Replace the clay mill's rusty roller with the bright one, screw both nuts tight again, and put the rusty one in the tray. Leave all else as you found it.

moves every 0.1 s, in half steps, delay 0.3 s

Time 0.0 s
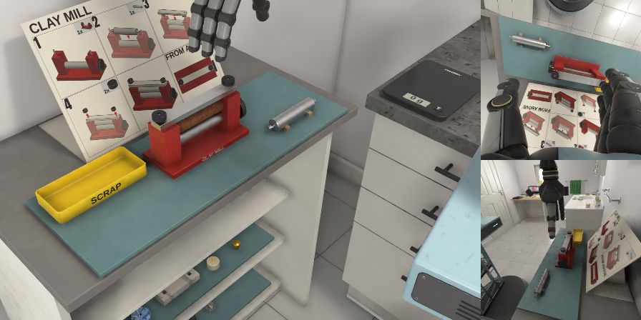C539 R500615491500600500442500418152t500408676i530590678m500590678r470590678e584489435

hold
Ri500503499r500503499
Ri500513494r500513494
Ri500520490r500520490
Ri500528482r500528482
Ri500522485r500522485
Ri500515489r500515489
Ri500508494r500508494
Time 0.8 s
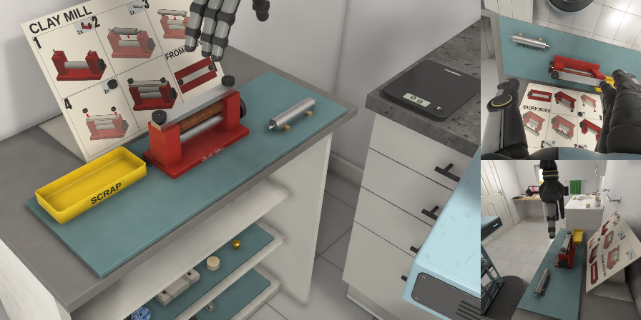C539 R500615491500600500442500418152t500408676i530609669m500590678r470609669e584489435

hold
hold
R499502501500514500500t500504500m500497500
R498506504500534500500t500507500m500493500
R498510504500558500500t500510500m500490500
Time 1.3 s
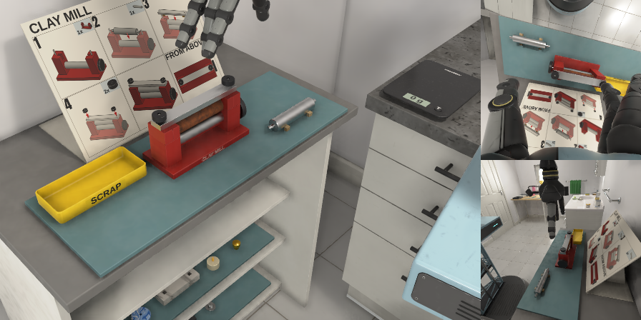C539 R500615491500600500442500418152t500407676i530624657m500590678r470624657e584489435

R498512507500576500500t500511500m500489500
R498514507500588500500t500510499m500490499
R496514507500592500500t500508499m500490499
R497516506500592500500t500506499m500490499
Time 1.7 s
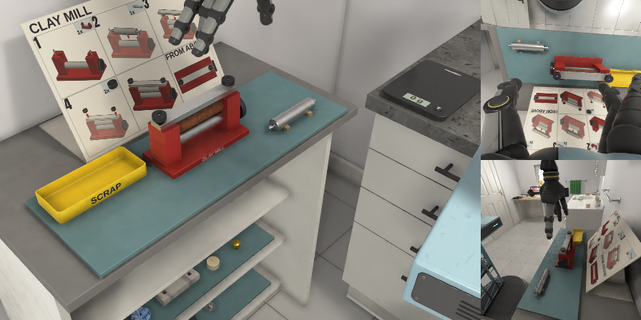C539 R500617492500600500421500438142t500416676i530625657m500581679r470625657e581490434

R497516506500592500500t500506500m500489500
R498516507500592500500t500507500m500489500
R496514507500592500500t500508500m500488500
R496514507500590500500t500509500m500488500
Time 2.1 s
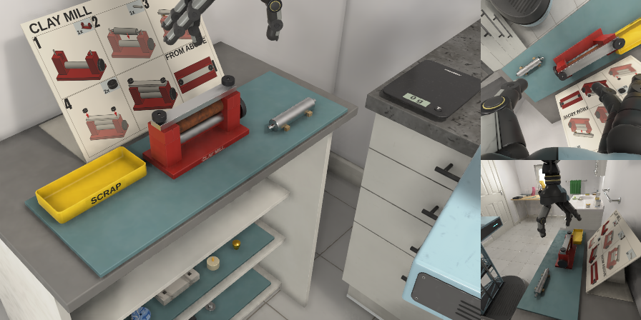C539 R499620493500600500400500499120t500425676i530625657m500568678r470625657e577490433

R496516507500590500500t500509500m500488500
R497516508501592499500t500509500m500488500
R497516506501592499500t500509500m500488500
R497516506501592501500t500509500m500488500
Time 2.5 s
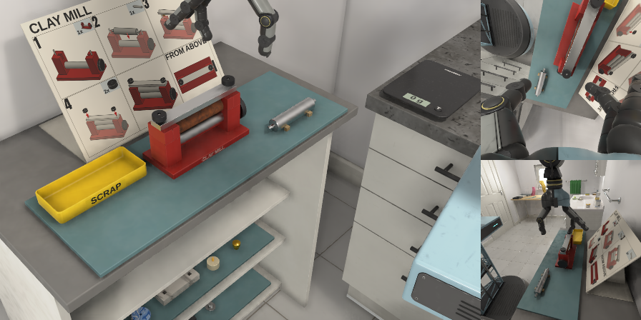C539 R498623495500600500420500561098t500433676i530625657m500555678r470625657e572492432

R497516506501594501500t500509500m500488500
R497516508500596500500t500509500m500490500
R496516507500596500500t500510500m500495500
R497516506500596500500t500511500m500497500
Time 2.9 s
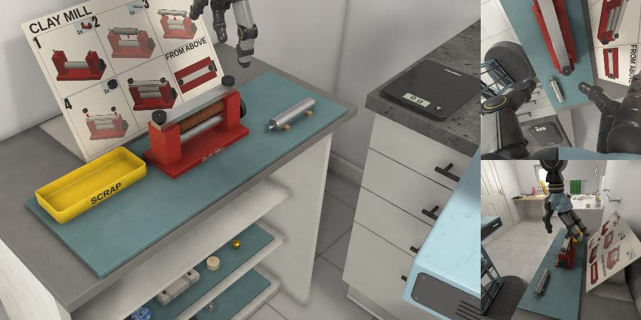C539 R498626496500600500475500597075t500443676i530625657m500541678r470625657e567493430

R498516504500596500500t500512500
R497516506500596500500t500512500
R496518507501596499500t500501500m500497500
R497516506501596499500t500509498i500497502m500483496r500497502
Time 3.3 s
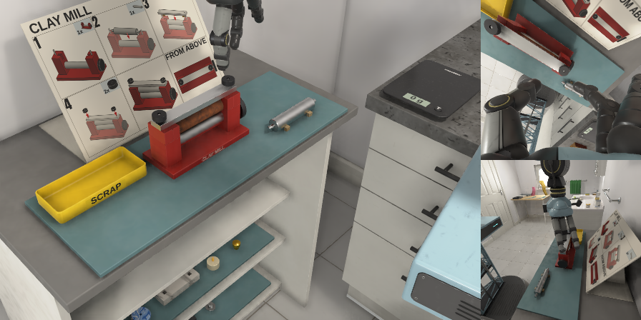C539 R497629498500600500543500590057t500454676i530625657m500534678r470625657e561495428

R498518504500596500500t500502500i500499500m500500501r500499500
R498518504500598500500m500499500
R500518503500600500500t500502501i500502498m500509502r500502498
R499518501501600499500t500502500e469512482
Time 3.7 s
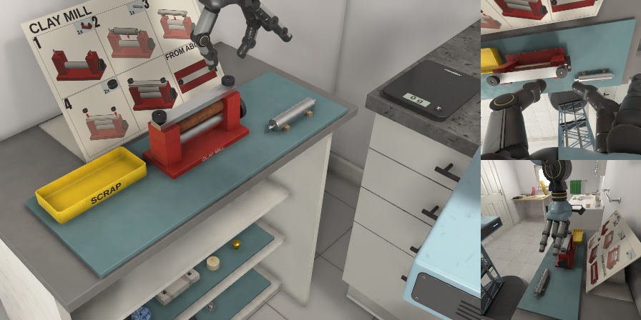C539 R496633499500600500591500542040t500462676i530623658m500525676r470623658e554497425

R499518501501600499500i500501500r500501500
R500518503500602500500
R500520500500600500500t500501500
R500516500501584499500e453524467
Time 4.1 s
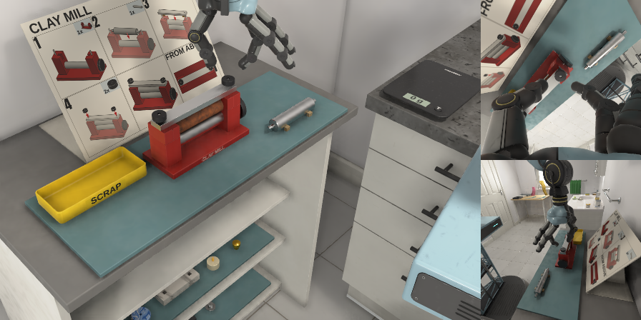C539 R496637499500600500596500473044t500464676i530624657m500532678r470624657e547500422

R500512500501564499500e449528460
R499506501500536500500e463520469
R501502501500514500500
R503500503
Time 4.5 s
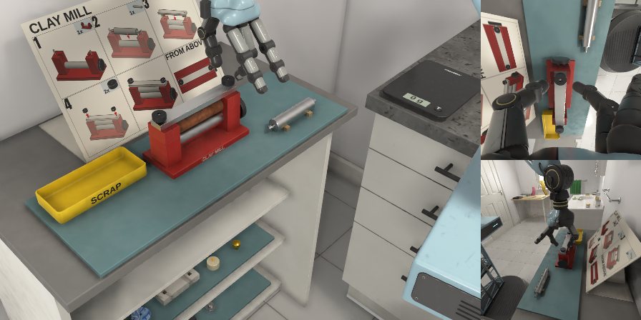C539 R496640500500600500560500420044t500465676i530625657m500532678r470625657e538505415

hold
hold
hold
R501512499e486510494
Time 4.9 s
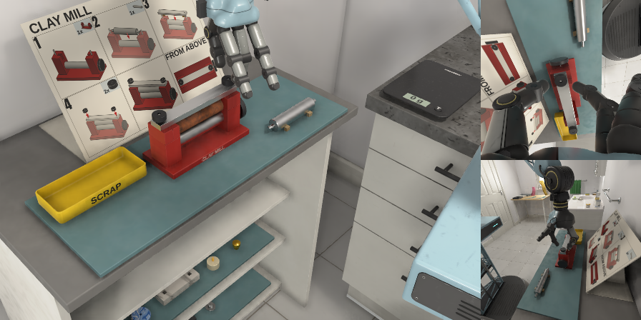C539 R496641500500600500550500414044t500465676i530625657m500532678r470625657e536506414

R501524499t500502500m500498500e473520489
R500526500t500505500m500495500e471522489
R501518501e476516492
R501508501t500505500m500495500e487510495
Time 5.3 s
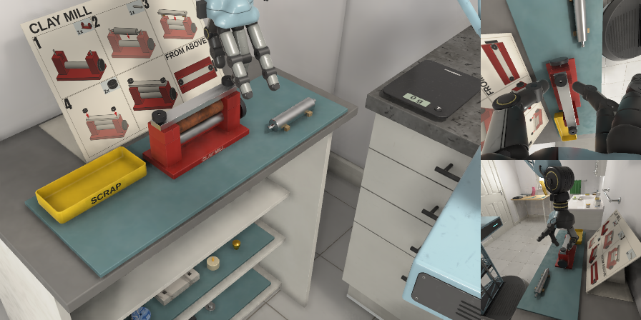C539 R496642500500600500551500414044t500465676i530625657m500532678r470625657e533508413

Rt500505500m500495500e496504498
R500500500t500505500m500495500
R500500500500498500500t500505500m500495500
R500500500500490500500t500505500m500495500
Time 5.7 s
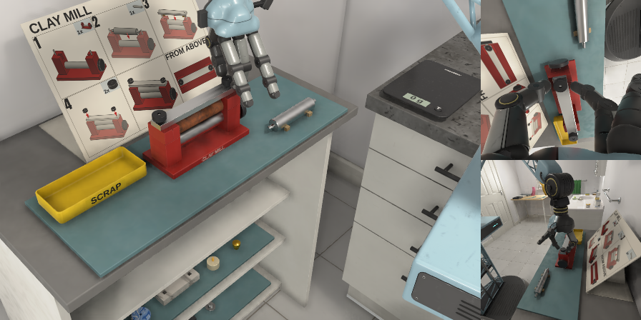C539 R496646500500600500551500414034t500470676i530625657m500527678r470625657e530510412

R500500500500476500500t500505500m500495500
R501500499500446500500t500502499m500496498
R501500499500416500500t500508497i500497503m500486495r500497503
R501500499500400500500t500514494i500493506m500478491r500493506
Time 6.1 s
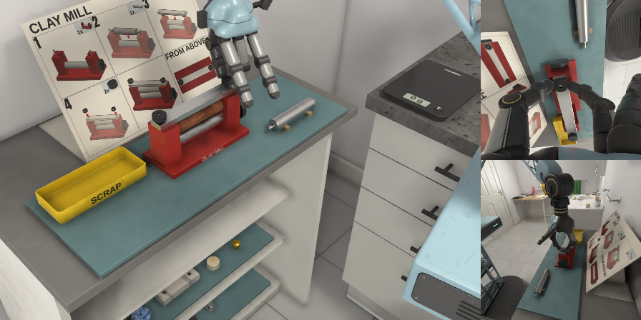C539 R496646500500600500555500416025t500475676i530625657m500523678r470625657e531510412

R500500500500396500500t500516494i500491508m500477490r500491508
R500498500500398500500t500517494i500492506m500477490r500492506
R500498500499398501500i500492506r500492506
R500498500499398501500i500493505r500493505
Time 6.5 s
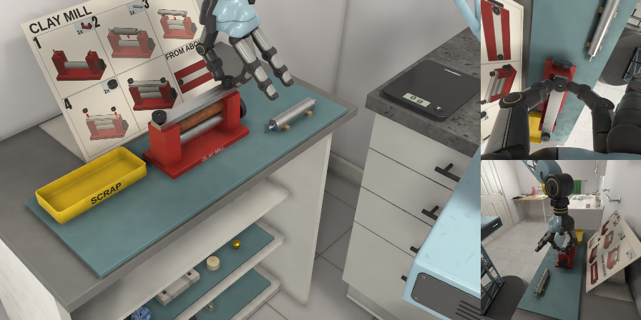C539 R496646500501600500592500461021t500475676i530621661m500520677r470621661e538506418

R500498500500398500500i500497502r500497502
R501498499500398500500
R501498499500398500500
R501500499499396501500
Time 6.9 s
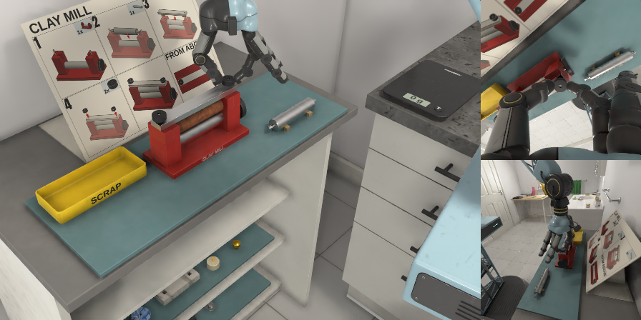C539 R496646500500600500595500533021t500476675i530608671m500520677r470608670e544503425

R501500499500396500500
R501498499500398500500
R501498499500398500500
R501500499497398500500
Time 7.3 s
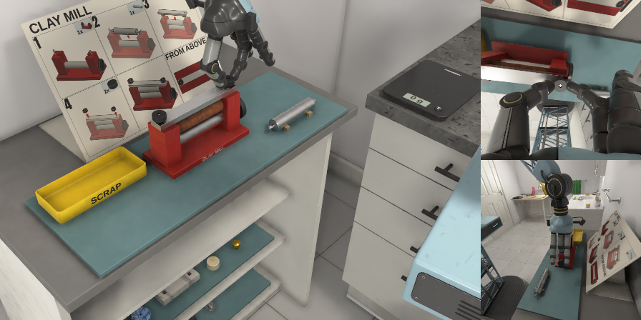C539 R496646500500600500548500588021t500476675i530605672m500521677r470605672e550501431

R503500500499398499500
R501500499500398500500
R503500497500398500500
R504500499499398501500
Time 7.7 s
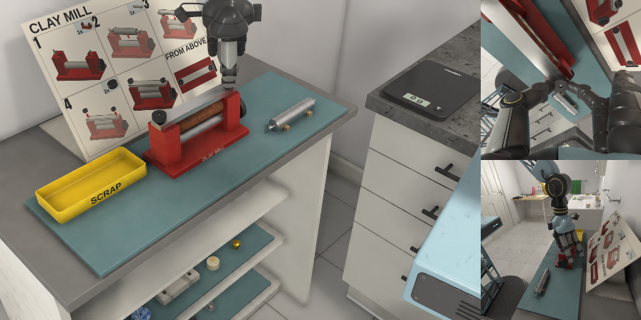C539 R496646500500600500477500597021t500477675i530605672m500521677r470605672e556500437

R503500500499398499500
R503500500499398499500
R500500500499398499500
R501500501500398500500
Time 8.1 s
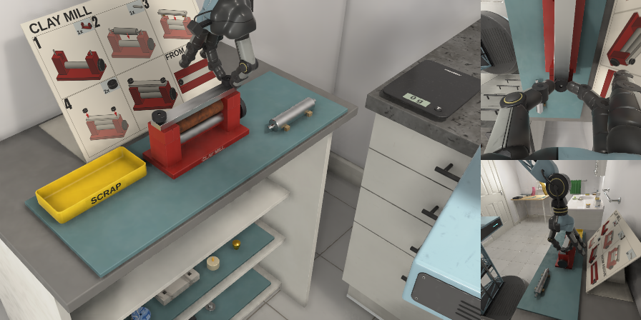C539 R496646500499600501418499557021t500477675i530605672m500521678r470605672e562500442

R500500500500398500500
R501500499500398500500
R501502499499398501500
R501500499499396501500
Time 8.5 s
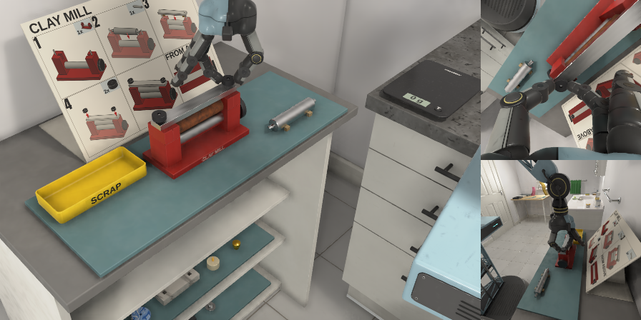C539 R496646500500600501401500487021t500477675i530605672m500521678r470605672e567501448

R500500500500396500500
R500502500500398500500
R500502500500398500500
R501502499500398500500
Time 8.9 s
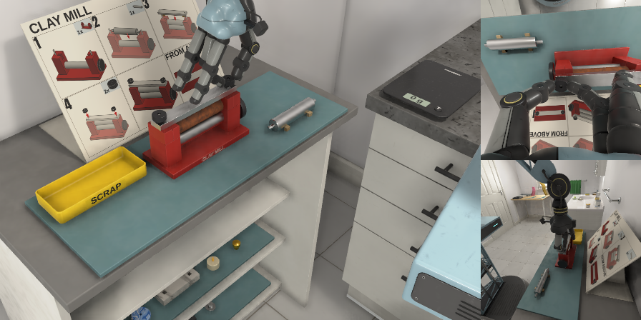C539 R496646500499600500435500424021t500477675i530605672m500521678r470605672e573502455

R501502499500398500500
R501502499500398500500
R501500499499398499500
R501500499500398500500
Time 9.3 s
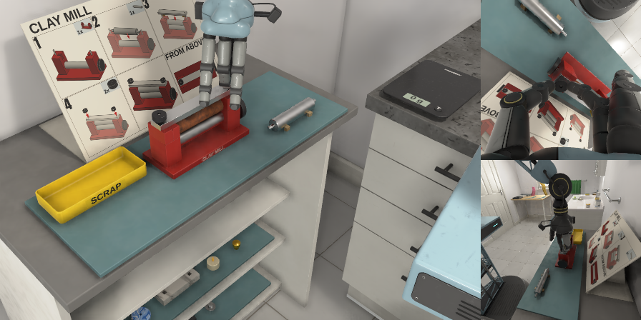C539 R496646500500600500503500400021t500477675i530605672m500521677r470605672e579505462

R501502499500398500500
R501500499500406500500t500510496i500502499m500484494r500502499
R501502499499436499500t500502499i500501500m500496499r500501500e526522536
R501500499500468500500t500499500m500501500
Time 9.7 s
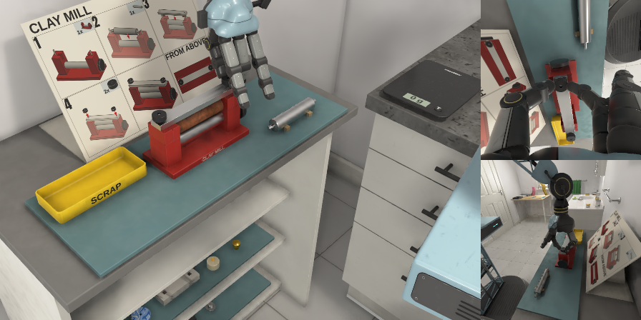C539 R496646500500600500569500427021t500477675i530605672m500521677r470605672e585508469

R501500499500490500500e512510516
Rm500501500e507506507
R500502500t500500499m500501500
Rt500497500i500502499m500504500r500502499
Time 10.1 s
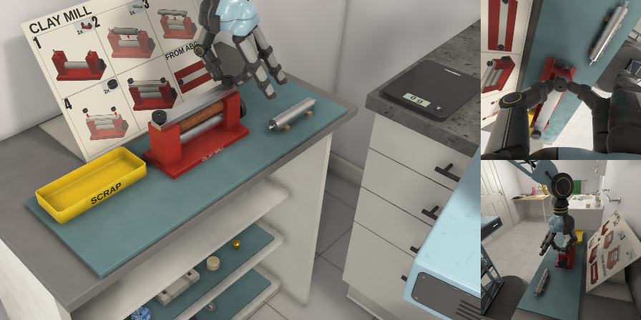C539 R496645500500600500592500460024t500475676i530605672m500522678r470605672e588511474

Rt500494500i500509494m500506500r500509494
Rt500493500i500512492r500512492
Rt500495500i500508494m500504500r500508494
R500498500500504500500t500498500i500511491r500511491
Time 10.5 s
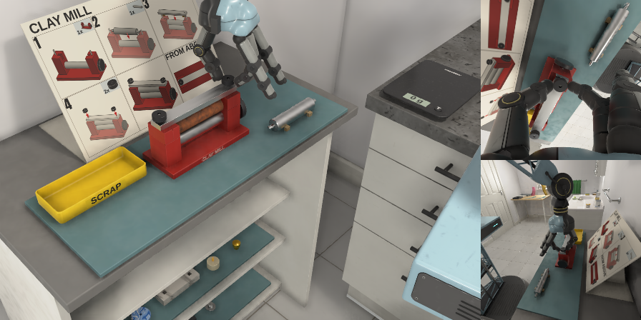C539 R496646500500600500592500460028t500473675i530606672m500524678r470606672e589512475

R500500500500534500500
R500500500500572500500i500510492r500510492
R499500499500596500500i500509492r500509492
R499498499500602500500i500505496r500505496
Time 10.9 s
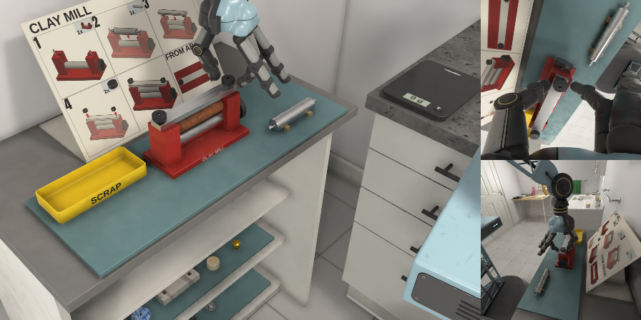C539 R496646500500600500590500457038t500468676i530615665m500529678r470615665e588511474

R500498500500604500500i500503497r500503497
R500498500500602500500i500502498r500502498
R500498500500600500500
R500500500500600500500
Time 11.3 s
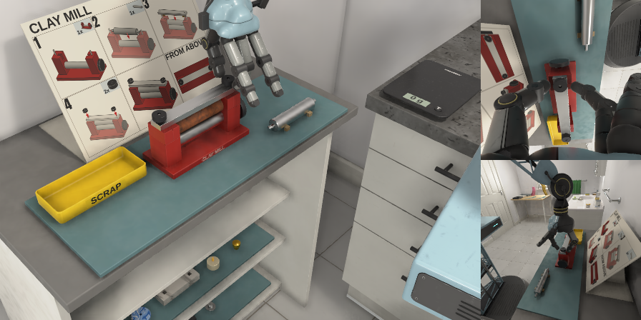C539 R496646500500600500544500410038t500468676i530623659m500529678r470623659e582507466

R500500500500600500500
R501500499500598500500
R500500500500598500500
R500498500500598500500
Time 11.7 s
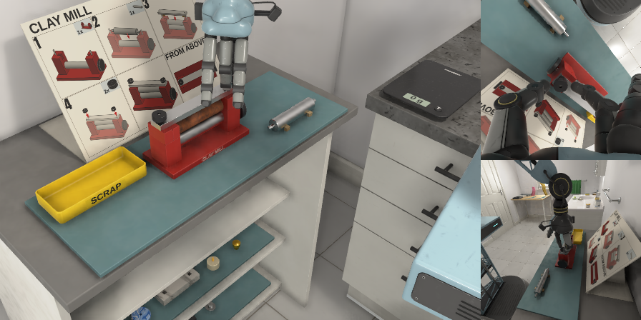C539 R496646500500600499473499404038t500468676i530624657m500529678r470624657e576503459

R500500500501600499500
R500500500501600499500
R500500500500598500500
R500498500500598500500
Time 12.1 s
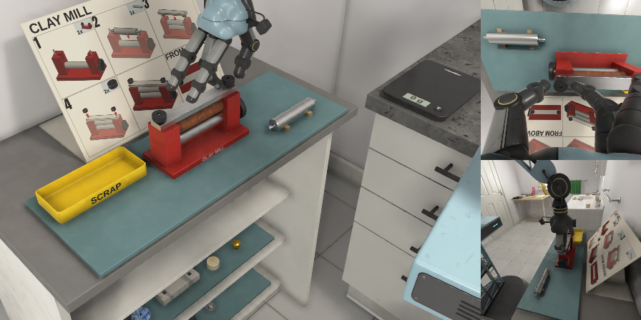C539 R496646500499600500417499444038t500468676i530624657m500529678r470624657e570501452

R500500500500598500500
R499500499500600500500
R501500499500600500500
R501500499500598500500
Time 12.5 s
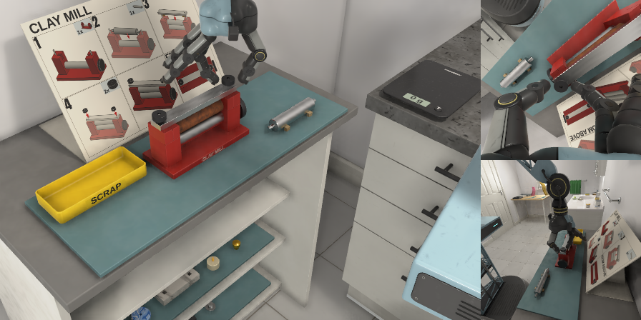C539 R496645500500600500401500512038t500468676i530624657m500529678r470624657e565500446

R500500500500598500500
R500500500500598500500
R500500500500600500500
R500500500500600500500
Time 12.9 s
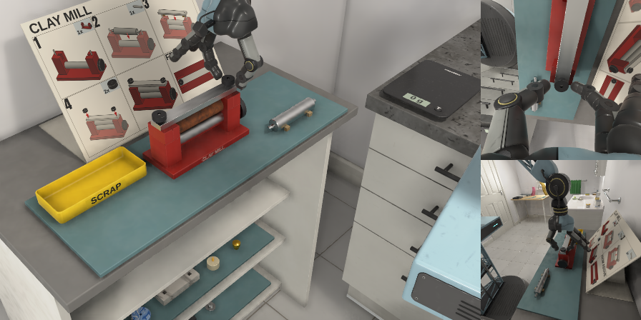C539 R496646499500600500433500574038t500468676i530624657m500529678r470624657e560500440

R500500500500598500500
R500500500501598499500
R500500500501598499500
R499500499500598500500
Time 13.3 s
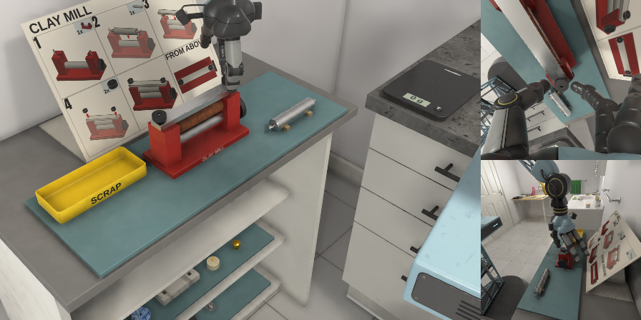C539 R496646500500600500498500600038t500468676i530624657m500529678r470624657e554501435

R500500500500600500500
R500500500500600500500
R499500499500598500500
R500500500500598500500
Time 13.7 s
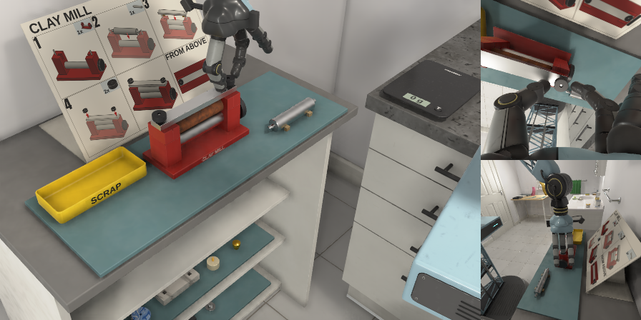C539 R496646500500600500563500577038t500468676i530624657m500529678r470624657e548502429

R501500501501598499500
R500500500501600499500
R499500499500600500500
R500500500500600500500
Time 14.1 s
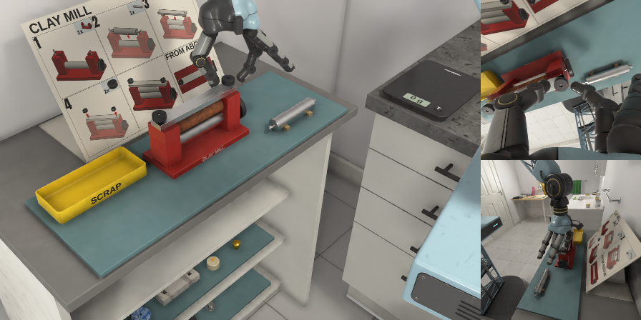C539 R496646500500600500599500517038t500468676i530624657m500529678r470624657e542504422

R501500501500600500500
R500500500500600500500
R500500500499578499500t500504500m500496500
R500500503499546499500
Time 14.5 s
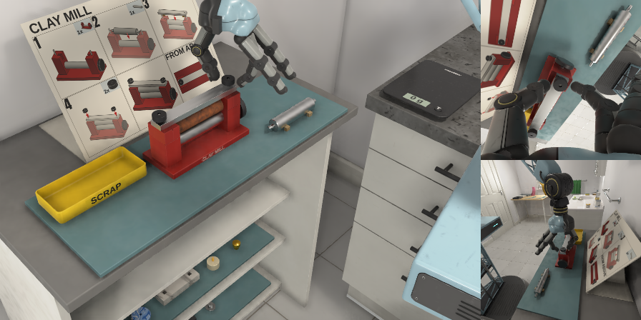C539 R496645500500600500585500448038t500468676i530624657m500529678r470624657e535507416

R500500503500520500500t500504500m500496500
Rt500504500m500496500
Rt500504500m500496500
Rt500504500m500496500
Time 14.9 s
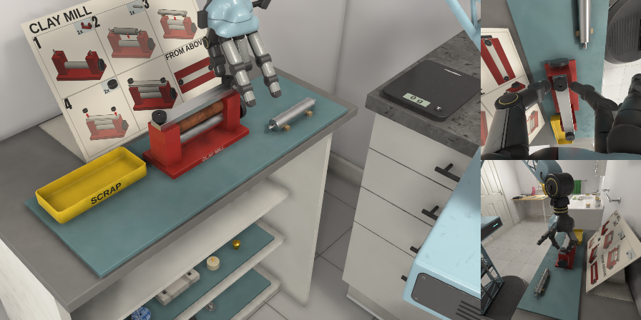C539 R496646500500600499552499414032t500471676i530624657m500526678r470624657e531510412

Rt500504500m500496500
R500500500500498500500t500504500m500501500
R500500500500472500500t500503499i500499501m500494498r500499501
R500502500500434500500t500508497i500494505m500486495r500494505
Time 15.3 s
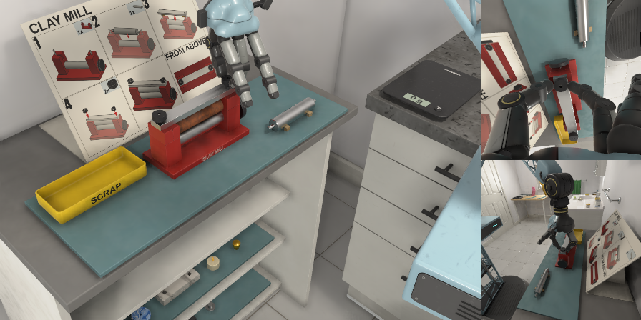C539 R496645500500600500551500414025t500474676i530624657m500523678r470624657e531510412

R501500499500406500500t500513495i500493506m500477491r500493506
R501500499500398500500i500493506m500479492r500493506
R500500500500396500500i500492506r500492506
R500500500500398500500i500492506r500492506
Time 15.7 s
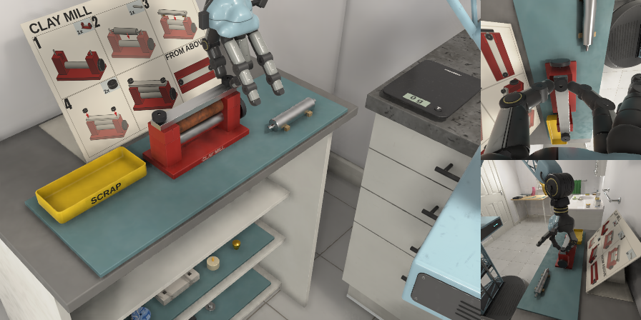C539 R496646500500600500574500433022t500476675i530622660m500521677r470622660e535507416

R500500500500400500500i500492506r500492506
R500500500500402500500i500492505r500492505
R500500500500400500500i500492505r500492505
R500500500500400500500
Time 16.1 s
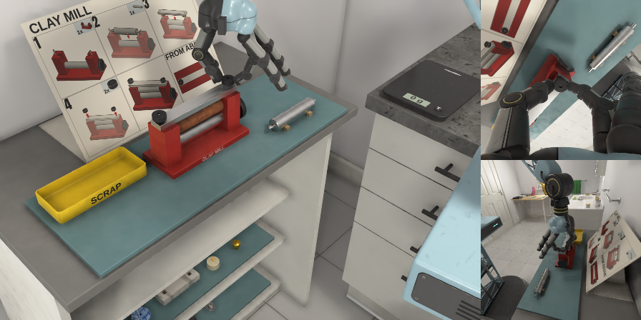C539 R496646500500600500600500500021t500476675i530613667m500521677r470613667e542504422

R500500500499400501500i500494503r500494503
R500500500499402501500
R500500500500402500500i500496502r500495502
R501500499500400500500i500495502m500481493r500495502
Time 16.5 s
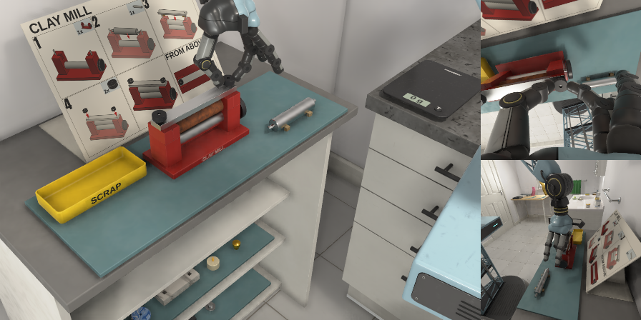C539 R496646500501600501576499565021t500476675i530604672m500521677r470604672e548502428

R501500499500400500500
R501500499499400501500i500496502r500496502
R501500499500402500500
R500500500500402500500
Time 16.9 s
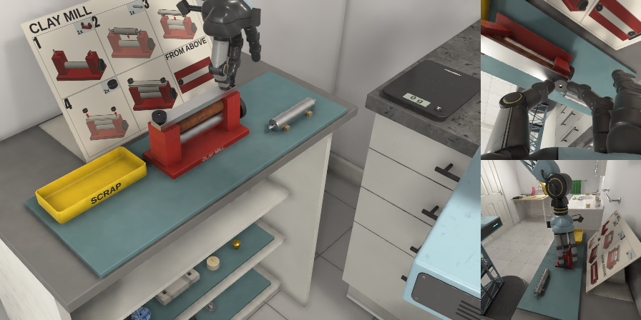C539 R496646500500600501515499599021t500476675i530598675m500521677r470598675e554501434

R501500499499400499500
R501500499499400499500
R501502499500400500500
R501500499499400501500
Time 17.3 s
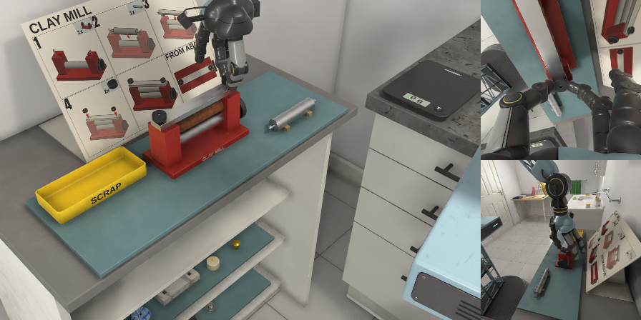C539 R496646500500600501447499585021t500477675i530596676m500521678r470595676e559500439

R501500499497400500500
R500502500499402499500
R500502500500402500500
R501502499500402500500
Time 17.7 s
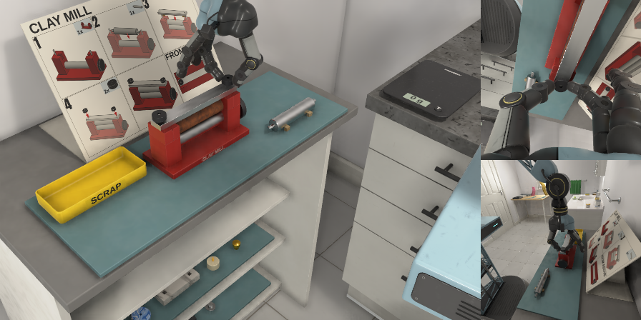C539 R496645500500600500404499529021t500477675i530596676m500521678r470595676e564500445

R501502499500400500500
R501502499500400500500
R501502499500400500500
R501502499500400500500
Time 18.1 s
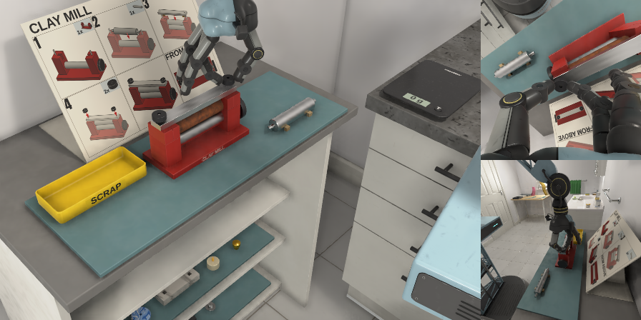C539 R496646500500600500408500460021t500477675i530596676m500521678r470595676e569501451

R501502499499400499500
R501502499499400499500
R501502499500398500500
R501502499500398500500
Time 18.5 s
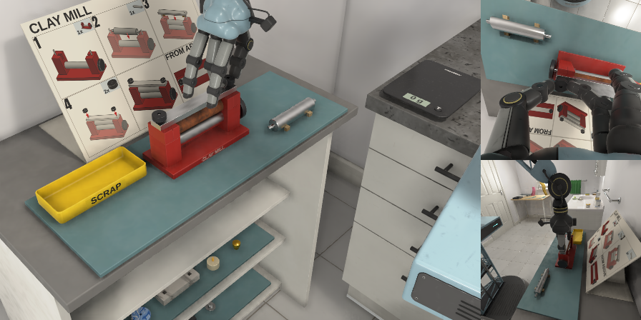C539 R496645500500600500458500409021t500477675i530596676m500521678r470595676e575503457

R501502499500396500500
R500502500499396499500
R501502499500398500500
R500504500499400501500t500512496i500499500m500482493
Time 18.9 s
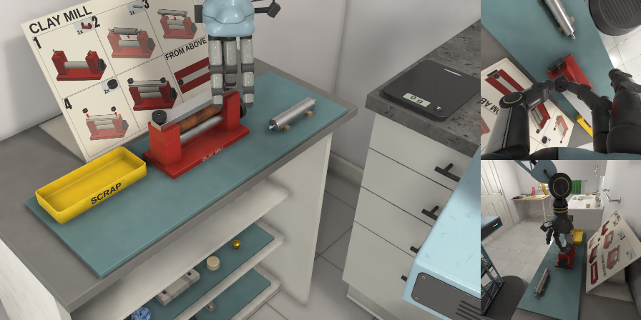C539 R496645500500600500529500404021t500476675i530596676m500521677r470595676e581506464

R501502499499420501500t500506498m500491497
R500504500500452500500t500499500i500501500m500499500e520520530
R500502500500480500500i500501500m500501500
R500502500500494500500t500499500
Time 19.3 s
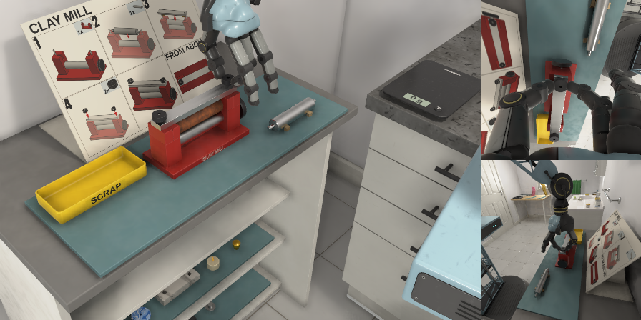C539 R496645500500600500585500447021t500476675i530595676m500521677r470595676e587510472

Rt500499500m500501500
Rt500498500m500501500
Rt500494500i500503498m500506500r500504498
Rt500493500i500515491m500507500r500516491
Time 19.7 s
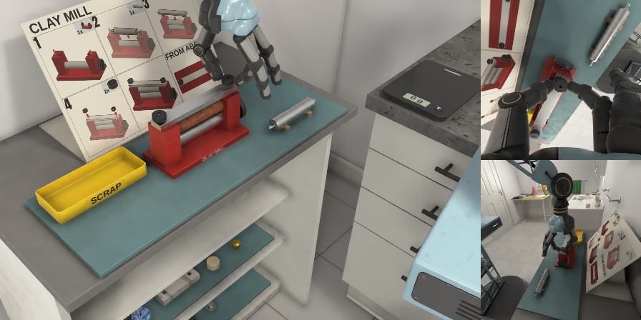C539 R496646500500600500592500461025t500474675i530596676m500523678r470595676e588512474

Rt500495500i500517490r500520488
R500500500500512500500t500498500i500516490m500503500
R500500500500548500500i500515490r500514490
R500500500500580500500i500512491r500510492
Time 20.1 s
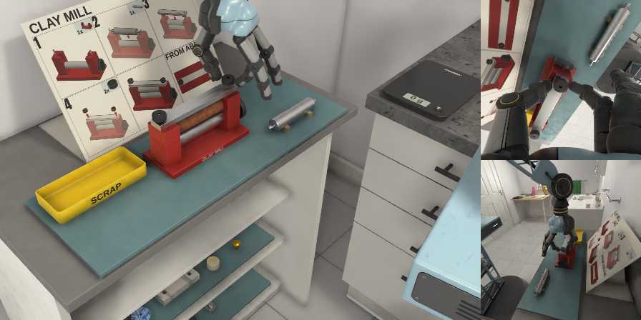C539 R496646500500600500592500460036t500469675i530603672m500528678r470603672e588512474

R500500497500598500500i500509493r500509493
R501500499500600500500
R500498500500600500500i500502498
R500498500500602500500r500501499
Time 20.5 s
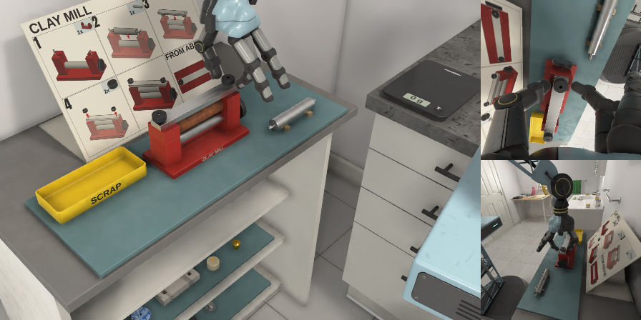C539 R496646500500600500570500428038t500468675i530621660m500530678r470620660e584508469

R500500500500602500500
R500500500500602500500i500503497
R500500500500600500500
R500500500500598500500
